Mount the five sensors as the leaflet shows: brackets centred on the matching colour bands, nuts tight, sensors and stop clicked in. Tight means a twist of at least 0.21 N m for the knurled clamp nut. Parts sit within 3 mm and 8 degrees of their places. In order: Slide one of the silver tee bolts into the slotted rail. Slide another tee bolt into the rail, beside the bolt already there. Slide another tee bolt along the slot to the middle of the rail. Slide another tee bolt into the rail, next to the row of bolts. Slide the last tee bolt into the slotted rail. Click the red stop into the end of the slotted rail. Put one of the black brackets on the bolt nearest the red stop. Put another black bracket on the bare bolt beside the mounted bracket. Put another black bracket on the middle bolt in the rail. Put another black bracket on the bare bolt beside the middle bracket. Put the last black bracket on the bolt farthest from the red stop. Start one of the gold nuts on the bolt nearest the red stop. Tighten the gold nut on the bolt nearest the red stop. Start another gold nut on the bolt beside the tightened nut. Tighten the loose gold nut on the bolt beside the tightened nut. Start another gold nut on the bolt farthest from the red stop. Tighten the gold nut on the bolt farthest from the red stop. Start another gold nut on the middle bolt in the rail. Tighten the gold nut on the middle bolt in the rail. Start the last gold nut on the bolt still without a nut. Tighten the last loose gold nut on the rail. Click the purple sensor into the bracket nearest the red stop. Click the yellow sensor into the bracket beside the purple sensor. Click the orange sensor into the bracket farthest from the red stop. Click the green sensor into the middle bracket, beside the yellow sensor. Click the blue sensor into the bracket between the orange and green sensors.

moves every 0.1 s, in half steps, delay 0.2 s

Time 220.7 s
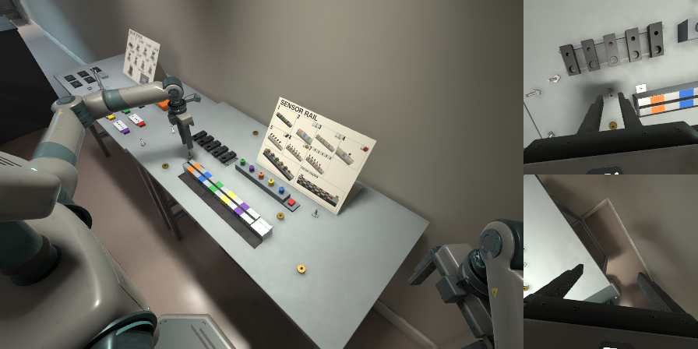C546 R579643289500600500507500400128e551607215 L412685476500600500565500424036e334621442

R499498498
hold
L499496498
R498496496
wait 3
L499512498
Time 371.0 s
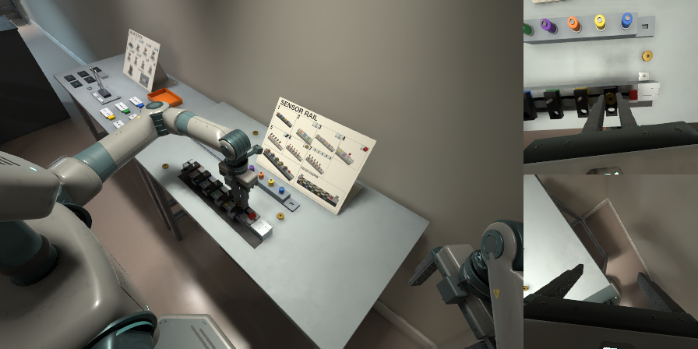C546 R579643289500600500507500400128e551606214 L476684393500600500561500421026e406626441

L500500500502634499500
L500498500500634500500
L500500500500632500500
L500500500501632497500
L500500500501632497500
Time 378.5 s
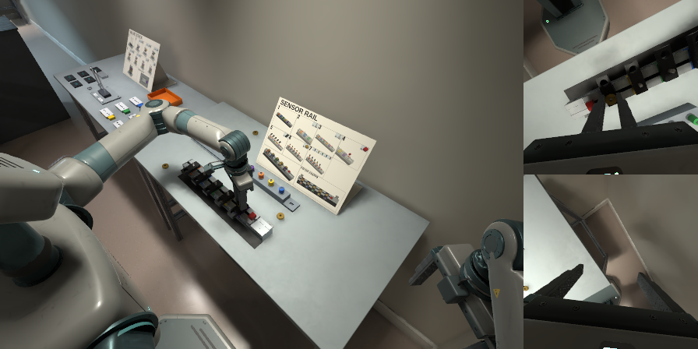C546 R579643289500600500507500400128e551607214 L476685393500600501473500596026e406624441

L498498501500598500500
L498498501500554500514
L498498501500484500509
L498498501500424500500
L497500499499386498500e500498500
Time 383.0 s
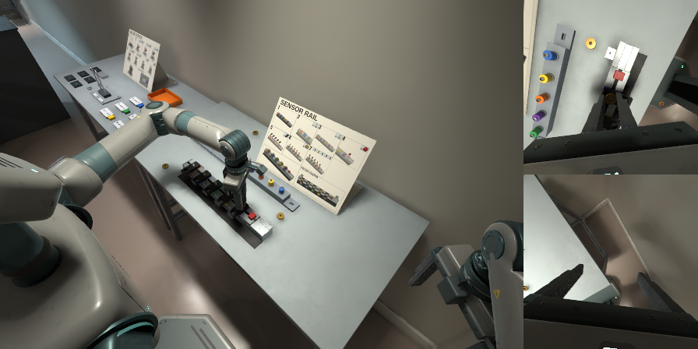C546 R579643289500600500507500400128e551607215 L476685393500600500451500413026e406626441

L498500501502638499500
L498500501502638499500
L498500501502638499500
L498500501499638498500
L498500501499638498500e502494499
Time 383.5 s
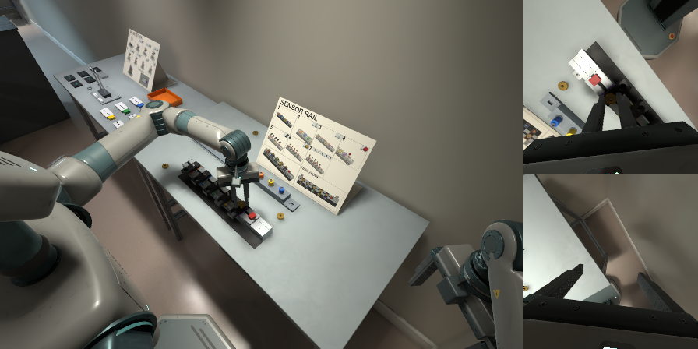C546 R579643289500600500507500400128e551606214 L476685393500600500400500501026e406625441

L498500501499638498500
L498500501502638499500
L498500501502638499500
L498500501502638499500
L498500501499638498500
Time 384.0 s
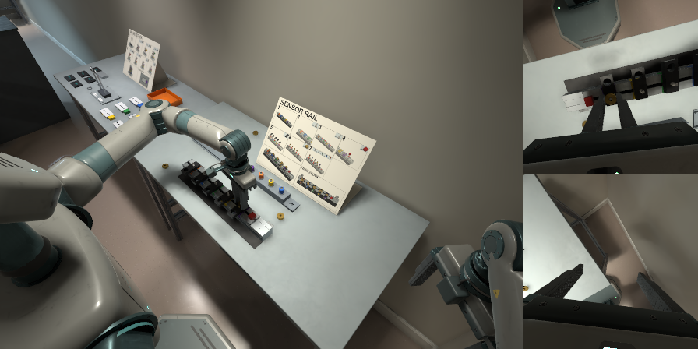C546 R579643289500600500507500400128e551607215 L476685393500600500454500589026e406624441

L498500501499630498500
L498500501499592498500
L498500501500542500515
L498500501500472500509e504496498
L497498499500414500500
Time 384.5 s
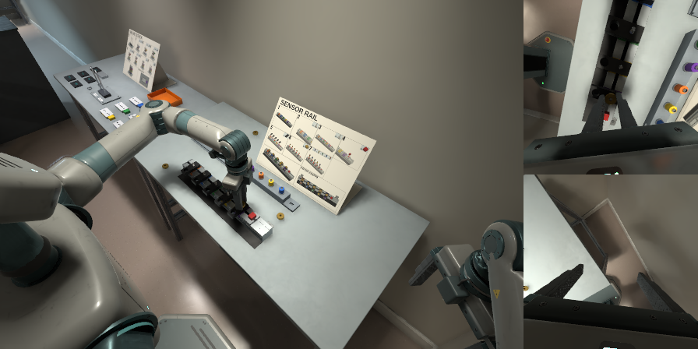C546 R579643289500600500507500400128e551607215 L476685393500600500543500590026e406625441

L497496499500380500500
L495498498500368500500
L496498500500366500500
L497498499502366499500e504500498
L498498501500366500500
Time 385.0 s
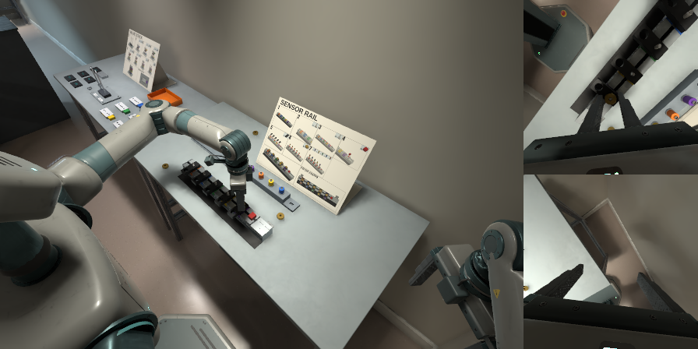C546 R579643289500600500507500400128e551607214 L476685393500600500473500596035e406625441

L497498499500366500500
L497500499500366500500e504502498
L498498501500366500500
L498498501500366500500
L497498499500366500500
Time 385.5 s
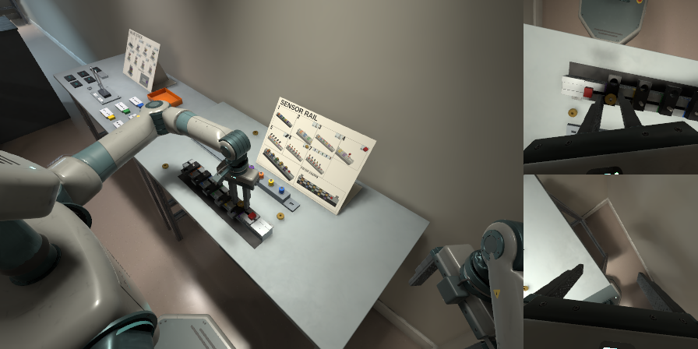C546 R579643289500600500507500400128e551606214 L476685393500600500403500524035e406625441

L497498499500366500500e503500501
L497498499500366500500
L497498499500366500500
L497496499500366500500
L497498499500366500500
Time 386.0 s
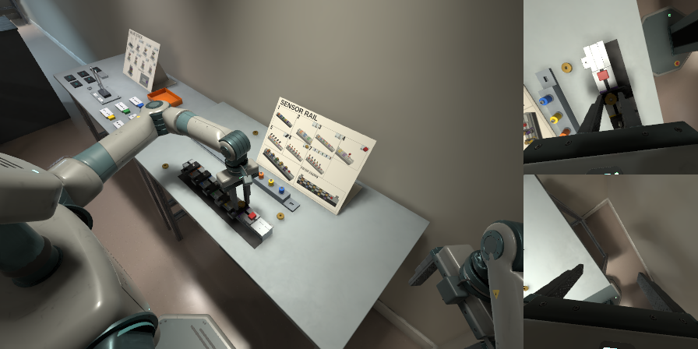C546 R579643289500600500507500400128e551608215 L476685393500600500431500428035e406625441

L496500500500366500500
L498500501500366500500
L498498501500366500500e500500500
L498498501500366500500
L497498499499366498500
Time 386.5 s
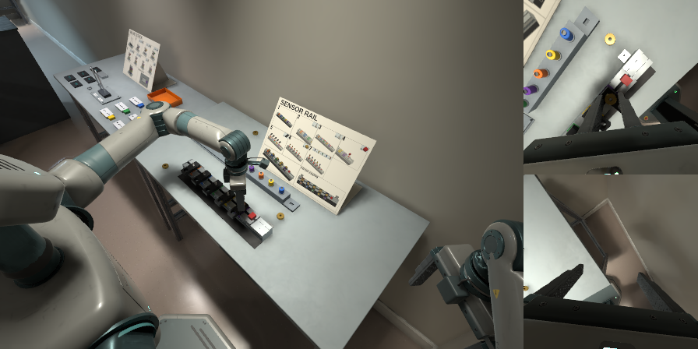C546 R579643289500600500507500400128e551607215 L476685393500600500528500404035e406626441

L496500500499372498500
L496498500500408500500
hold
L497498499500486500500
hold
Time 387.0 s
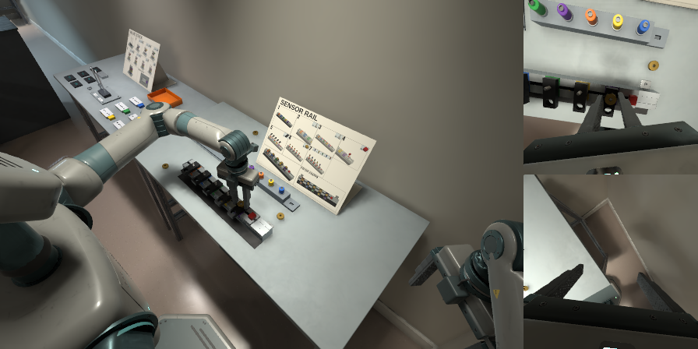C546 R579643289500600500507500400128e551607215 L476685393500600500593500462035e406626440

hold
L498498501499546498483
L498498501500592500500e502496499
L497498499500624500500
L497498499500632500500
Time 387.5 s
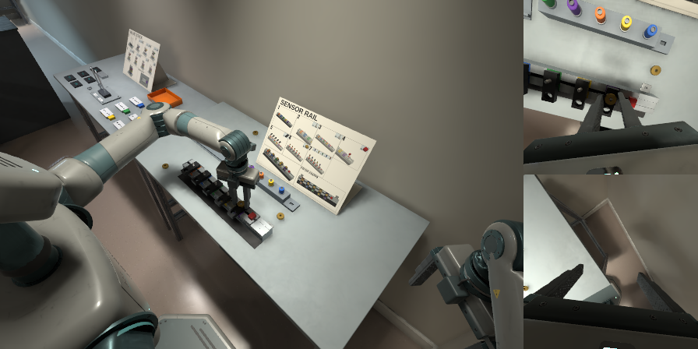C546 R579643289500600500507500400128e551607215 L476685393500600500587500451027e406626441

L497498499500634500500
L497498499500634500500
L497498499500634500500e504496498
L497498499500634500500
L496498502502634499500
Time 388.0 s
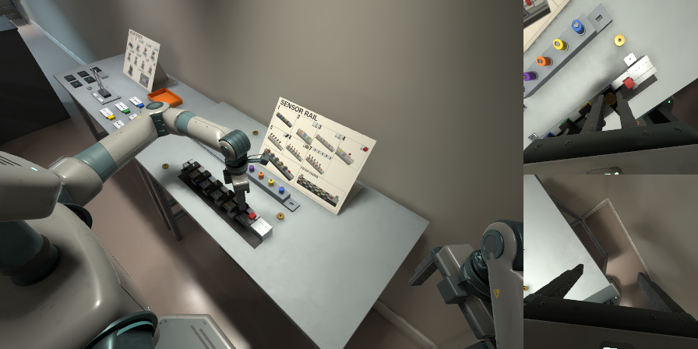C546 R579643289500600500507500400128e551606214 L476685393500600500504500400027e406626441

L496498502502634499500
L496498502502634499500
L498498501500632500500
L498498501500632500500
L498498501500634500500e503494501
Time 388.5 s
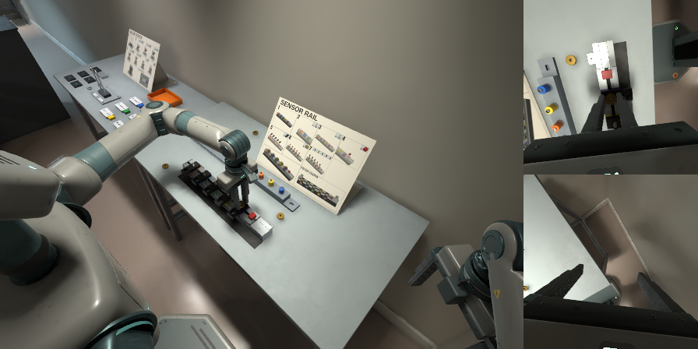C546 R579643289500600500507500400128e551606214 L476685393500600500415500447027e406625441

L498498501501634497500
L498498501501634497500
L498498501501634497500
L498498501501634497500e501496497
L498498501500634500500
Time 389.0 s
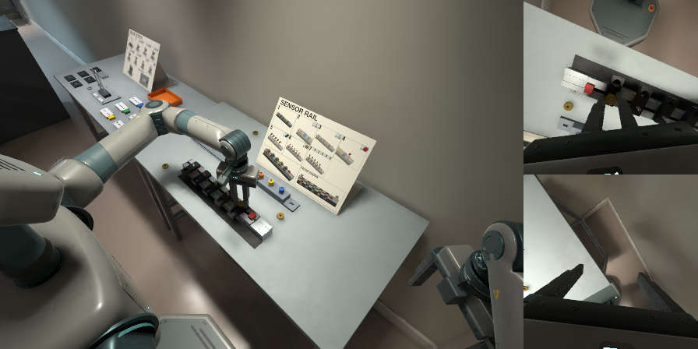C546 R579643289500600500507500400128e551608215 L476685393500600500411500546027e406625441

L498498501500632500500
L498498501500632500500
L498498501499634498500
L498498501499630498500
L500498500499596498500
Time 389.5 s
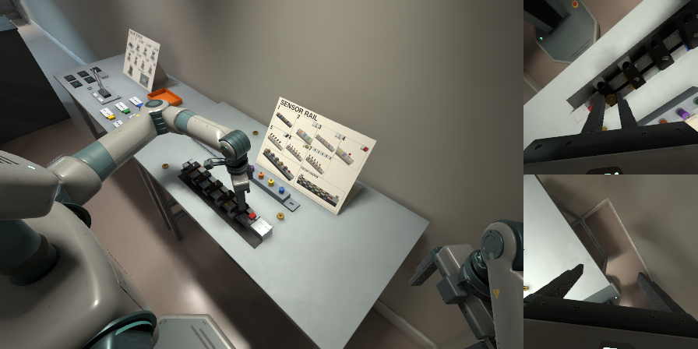C546 R579643289500600500507500400128e551606214 L476685393500600500494500600027e406624441

L500498500500548500514
L500498500500480500508
L497498499500422500500e503496501
L497500499500386500500
L496498500500374500500
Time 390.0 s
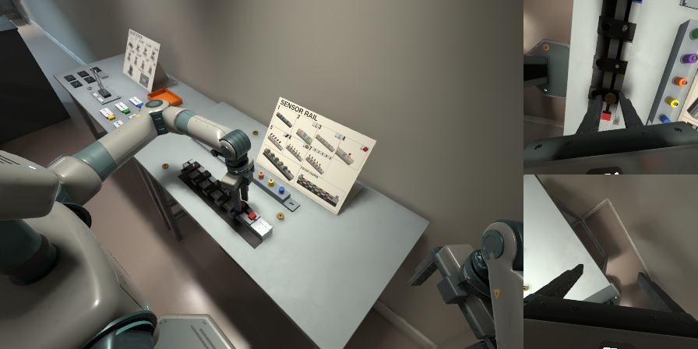C546 R579643289500600500507500400128e551606214 L476684393500600500534500594035e406624441

L497496499500372500500
L496498500500372500500
L497500499500372500500
L497500499500372500500
L497498499500372500500
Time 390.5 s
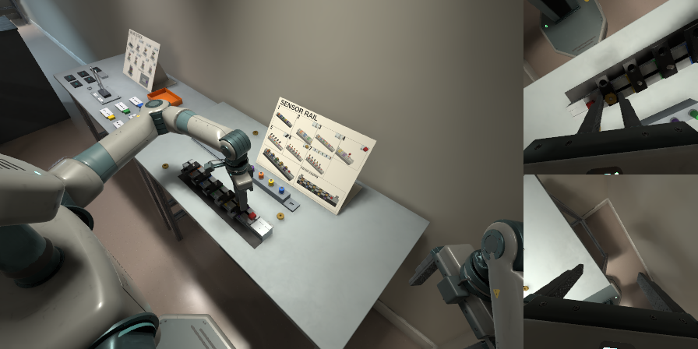C546 R579643289500600500507500400128e551608215 L476684393500600500441500581035e406625441

L497498499500372500500e500498500
L497498499500372500500
L497498499500372500500
L497500499500372500500
L498498501500376500500
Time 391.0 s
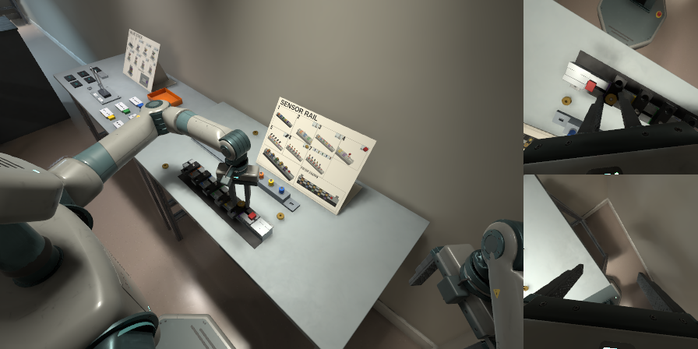C546 R579643289500600500507500400128e551607215 L476684393500600500400500494035e406625441

L498498501500412500500
L498498501500454500500
hold
hold
hold
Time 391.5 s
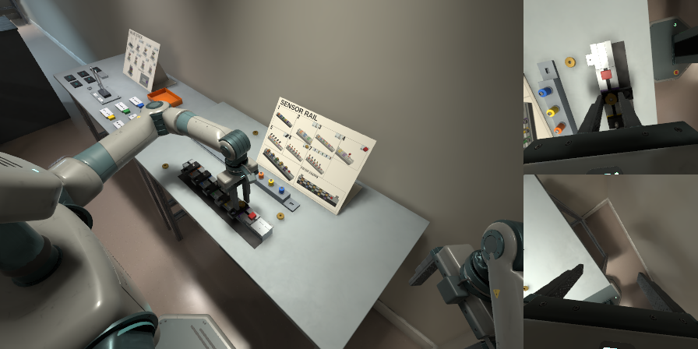C546 R579643289500600500507500400128e551607215 L476684393500600500427500432035e406625441

L496500500500542500483
L496500500500582500500e504494498
L498500501502610499500
L498500501502610499500
L498500501500590500500
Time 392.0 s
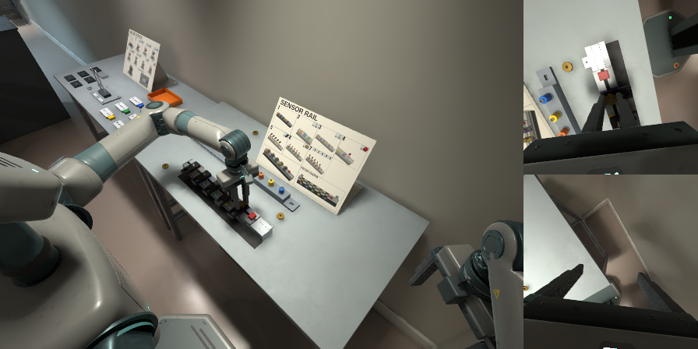C546 R579643289500600500507500400128e551607215 L476684393500600500410500456027e406625441

L498500501500564500500
L498500501500548500500
L498500501502540499500
L500500500499540498500
L500498500499540498500
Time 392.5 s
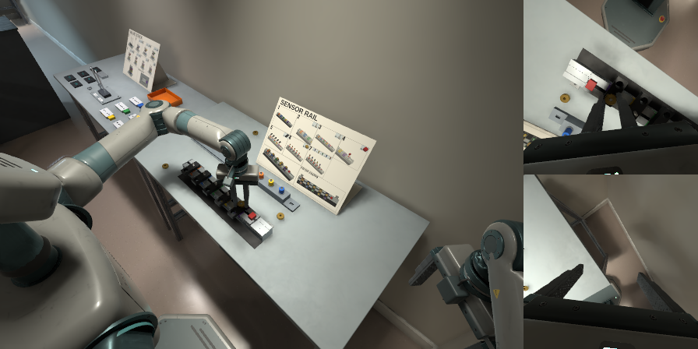C546 R579643289500600500507500400128e551607215 L476684393500600500401500513027e406625441

L500498500499536498500
L500498500502534499500
L500498500500532500500
L499498498499530498500
L500498500499530498500
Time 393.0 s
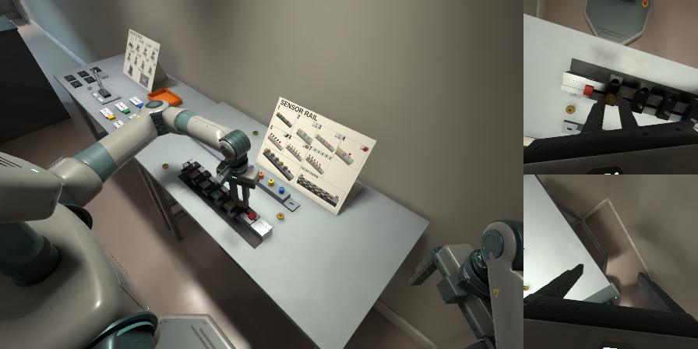C546 R579643289500600500507500400128e551607215 L476685393500600500409500541028e406625441

L500498500499532498500
L500498500499550498500
L499498498499570498500e500494500
L499498498499586498500
L499498498500588500500
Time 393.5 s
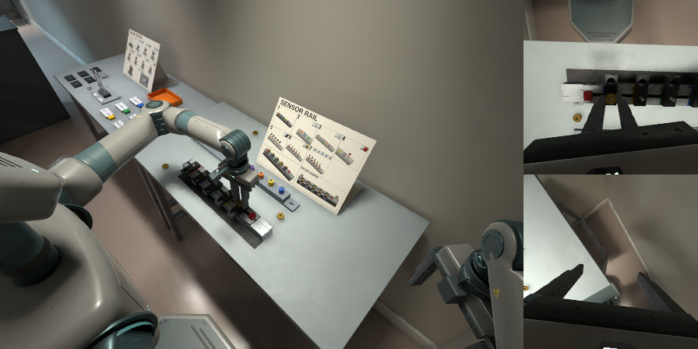C546 R579643289500600500507500400128e551607215 L476685393500600500425500566027e406625441

L497498499500570500500
L497498499500490500500
hold
hold
hold
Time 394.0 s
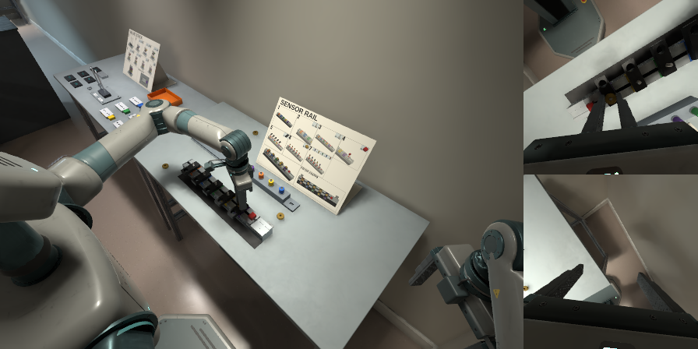C546 R579643289500600500507500400128e551607214 L476685393500600500453500588027e406624441

hold
L497498499499498498515
L497496499499500498514
L497478499
L500458500500494500500
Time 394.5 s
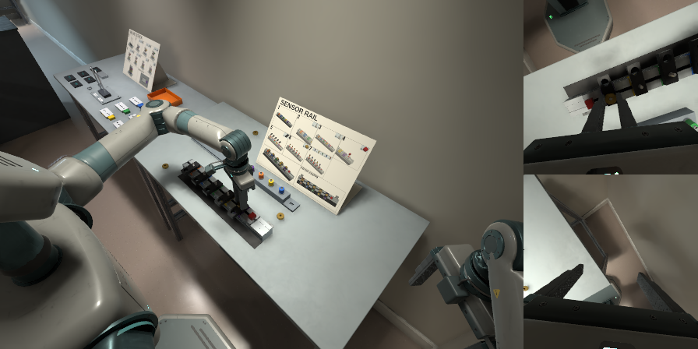C546 R579643289500600500507500400128e551607214 L476685393500600500448500585041e406624441

L515442499500468500500
L531442496500438500506
L547464496500412500500e544472481
L555494494500398500500e546490480
L557514495500392500500e552504475
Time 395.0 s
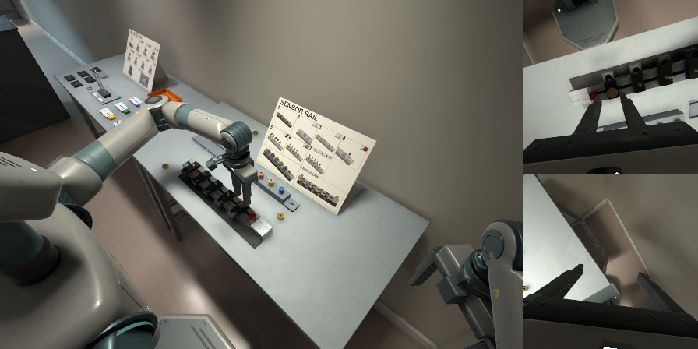C546 R579643289500600500507500400128e551607214 L480675393500600500429500570046e410618439

L559522494500390500500e551512476
L557524495500388500500e550510474
L559524494500388500500
L557522495502388499500
L557524495502390499500
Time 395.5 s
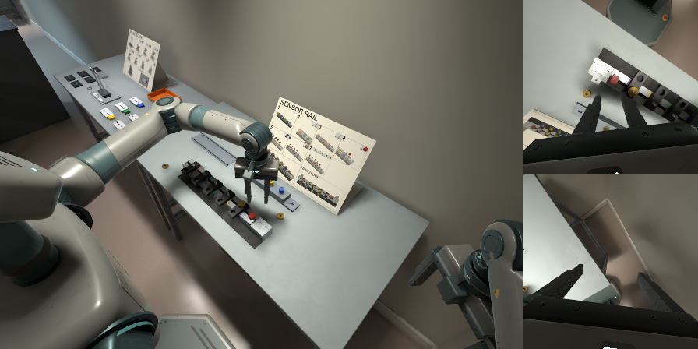C546 R579643289500600500507500400128e551607214 L494679392499600499400499493046e421619434

L557524495502390499500
L557526495501390497500e545512470
Re503504505 L553524495501398497500
L545522496501414497500
L530520497499444498500
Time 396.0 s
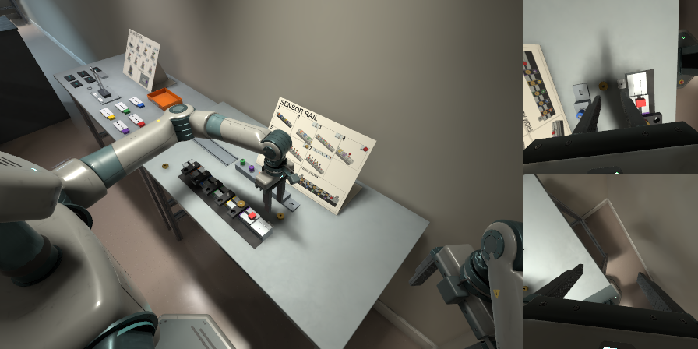C546 R579643289500600500507500400128e551608215 L507685391499600500441500419046e432622427

L512522497500472500500
L502512499500490500500
hold
hold
hold
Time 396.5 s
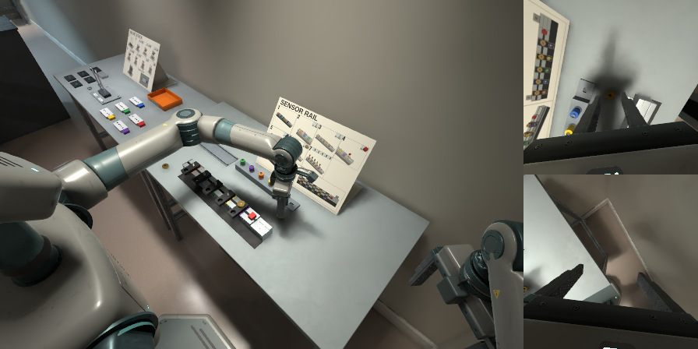C546 R579643289500600500507500400128e551607215 L513689390499600500471500404046e435624424

hold
L495512503
L492528506
L489548505
L491556504
L492548502
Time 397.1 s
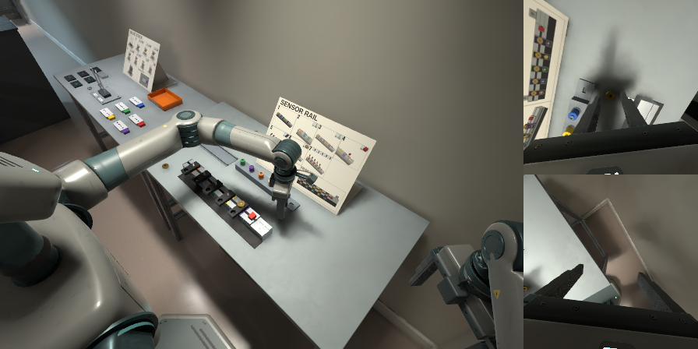C546 R579643289500600500507500400128e551607215 L512693391500600500471500404046e434626425

L496530500
L497512499501498497500
hold
hold
hold
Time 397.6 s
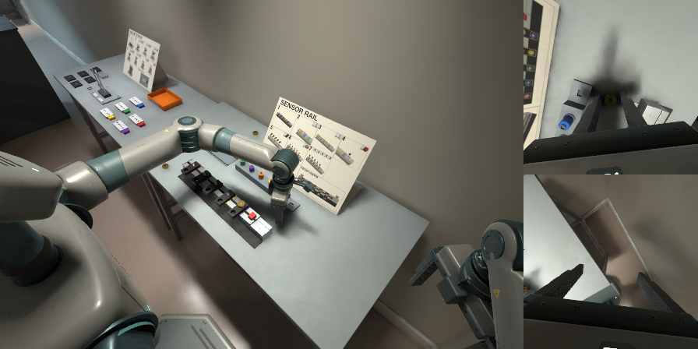C546 R579643289500600500507500400128e551607215 L512700391500600500471500404046e433631425

L496500500500500500460
L497498499500500500460
L497498499500500500460
L497498499500500500490
L498498501500500500490
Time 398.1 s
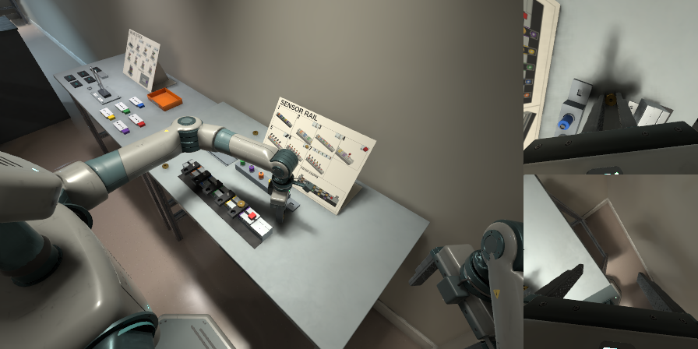C546 R579643289500600500507500400128e551607215 L511700391500600500472500404026e433631425

L498498501500500500490
hold
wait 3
L496476500
L496450500
L494412501500498500500
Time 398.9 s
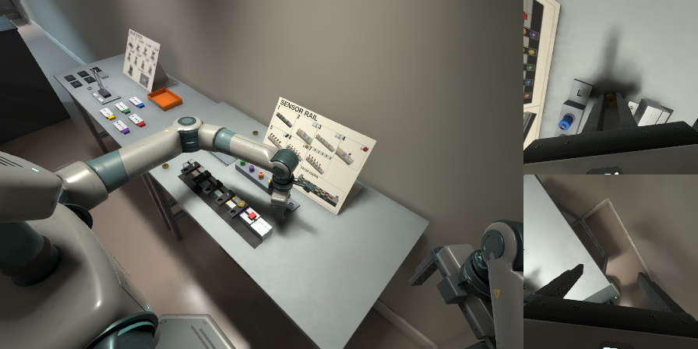C546 R579643289500600500507500400128e551607215 L511700391500600500472500404026e433630425

L488390503500488500500
L465396510500456500500
L442420519498424501500
L425454524498400501500e446480539
L420478527498392501500e440490537
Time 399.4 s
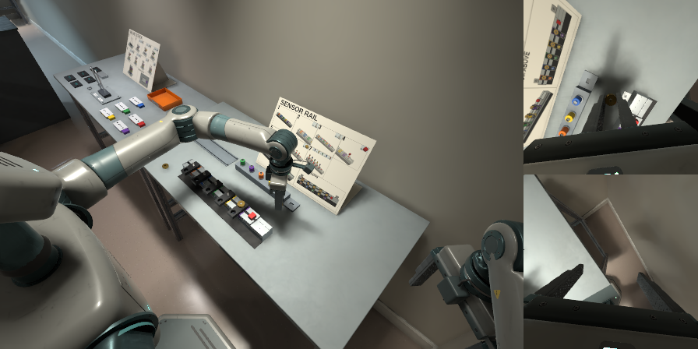C546 R579643289500600500507500400128e551607215 L507680392501600501494501400026e429620429

L420492527498388501500e437498539
L419496525498388501500e435502535
L419496525498388501500e432502534
L416498524499388503500e430500531
L417498526498388501500e430500529
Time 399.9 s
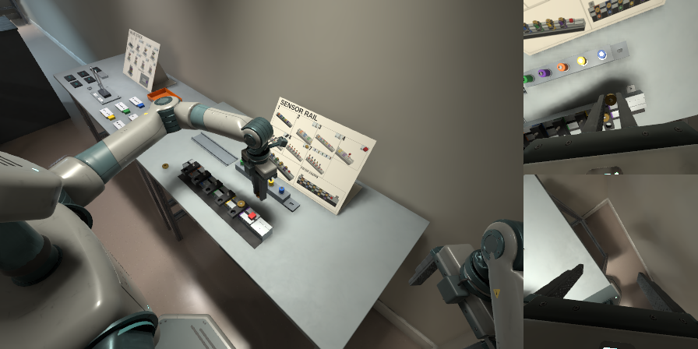C546 R579643289500600500507500400128e551607215 L489677398501600500572500431026e414619438

L417496526498388501500e427502528
L417496526498388501500e425502524
L419498525498388501500e426500522
L426506522499398503500e432504519
L438514518501412502500e442506514
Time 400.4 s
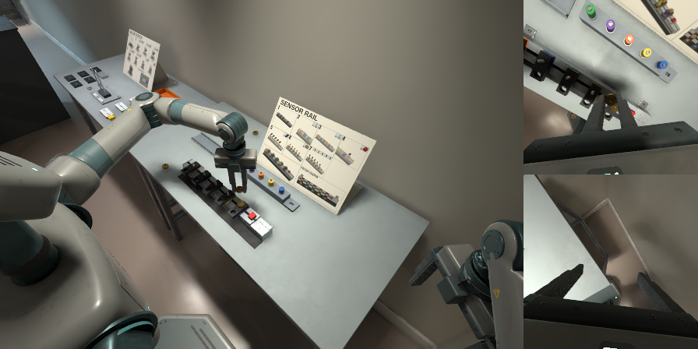C546 R579643289500600500507500400128e551607214 L471677404501600500599499511026e396619444

L459520511500444500500
L480520505500474500500
hold
hold
L498500501500500500500
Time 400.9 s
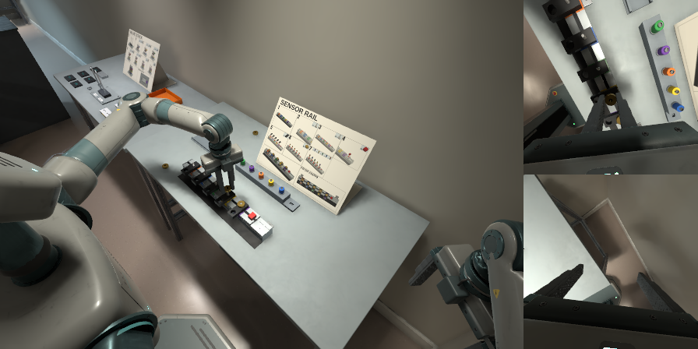C546 R579643289500600500507500400128e551607215 L463681407500600500587500550026e388620446

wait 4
L497500499
L497504499
L496506497
L497508499
L497508499
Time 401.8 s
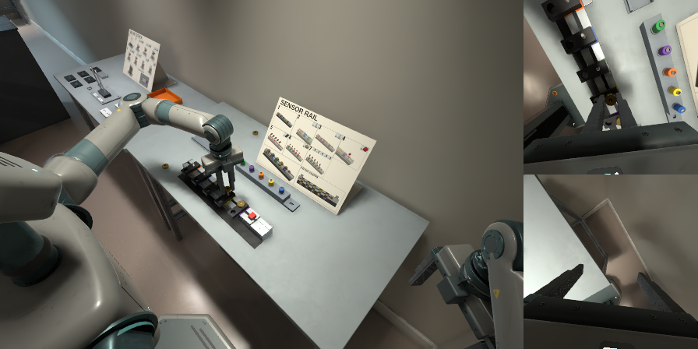C546 R579643289500600500507500400128e551607215 L463681407500600500587500550026e388621446

L498508501
L498508501
L498510501
L497512499
L497512499
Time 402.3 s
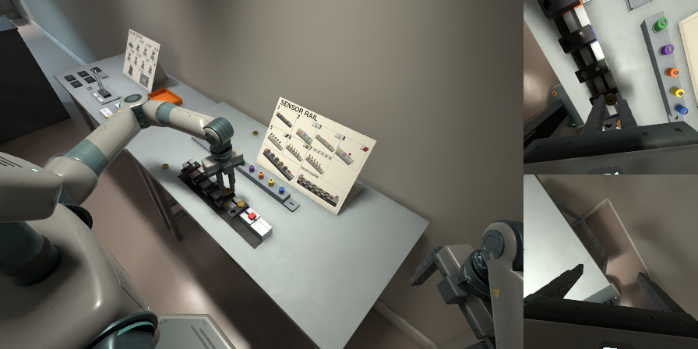C546 R579643289500600500507500400128e551607215 L463684407500600500587500550026e388622446

hold
L497498499
hold
hold
hold
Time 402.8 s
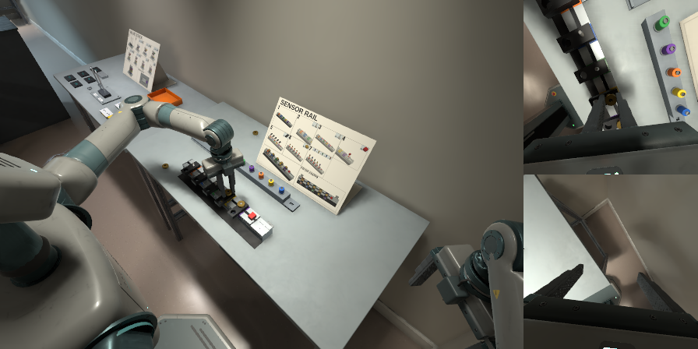C546 R579643289500600500507500400128e551607215 L463685407500600500587500550026e388623446

hold
hold
L498498501500548500500
L498498501500594500500
L498498501500628500500
L498500501501634497500
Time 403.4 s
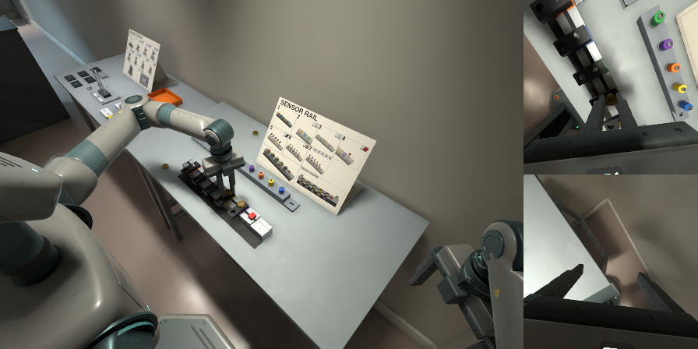C546 R579643289500600500507500400128e551607215 L463685407500600500596501526026e388623446

L497500499501636497500e502496499
L497500499500638500500
L497500499500638500500
L497500499500638500500
L497500499500638500500
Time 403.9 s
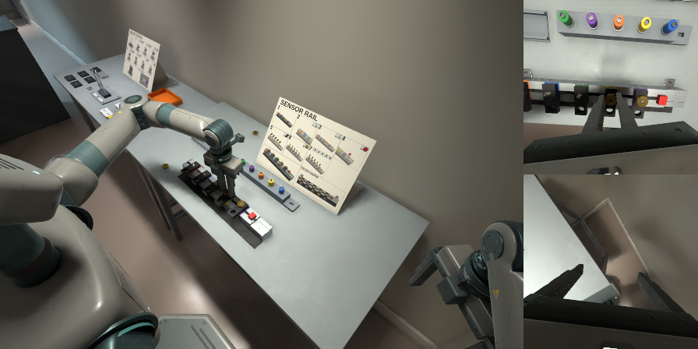C546 R579643289500600500507500400128e551608215 L463685407500600500570500429026e388623446

L497500499500638500500e502498499
L496500500500636500500
L496500500500636500500
L496500500502638499500
L496500500502638499500
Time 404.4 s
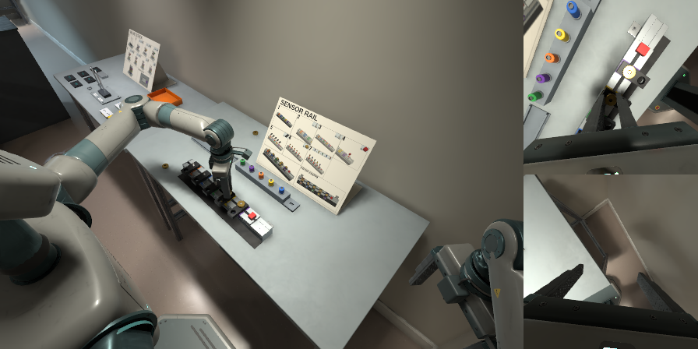C546 R579643289500600500507500400128e551606214 L463685406500600500471500404026e388623446

L496500500500638500500
L496500502500636500500
L496500502500636500500e504496500
L496500502502638499500
L496500502502638499500
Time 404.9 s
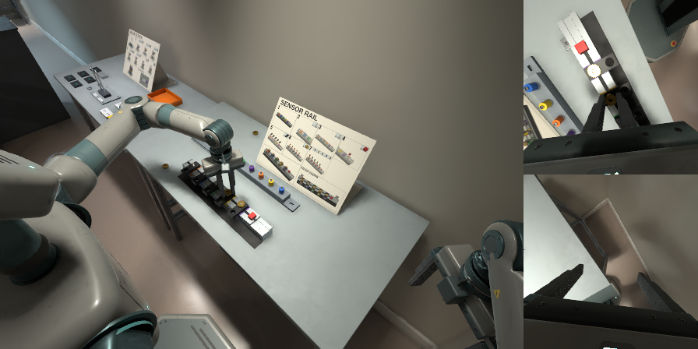C546 R579643289500600500507500400128e551607214 L463685406500600499402500480026e387623446

L496500502502638499500
L496500502502638499500e502498499
L496500502502638499500
L498500501502636499500
L498500501500636500500
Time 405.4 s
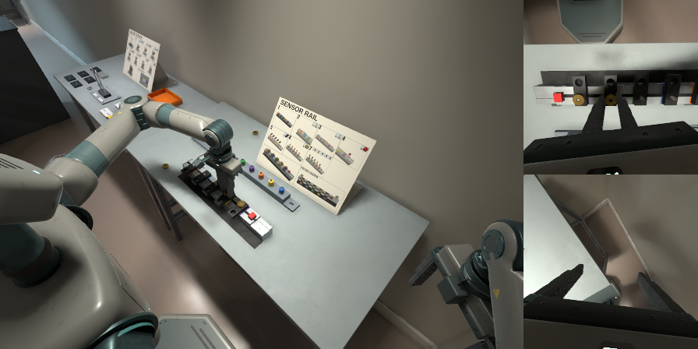C546 R579643289500600500507500400128e551607215 L463685406500600500436500577026e387623446

L499500503500638500500
L499500503500630500500e503498501
Re502506504 L498500501501592497500
L498500501501542497515
L500500500502472499509
